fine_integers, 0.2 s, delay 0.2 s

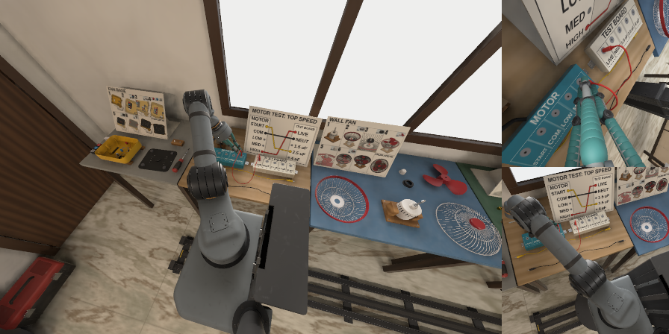R 172 -536 88, -54 1 -84, -84 -1 54, 14. Base. Head -77 54. Camera -44 98 857, 13 -57 -81, -98 -22 0
17247,-53593,8794,19141,-18959,-5701,1438,0,0,0,-13498,9490

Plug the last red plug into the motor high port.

17384,-53566,8534,19142,-18948,-5707,0,-8,-1,0,-13494,9490
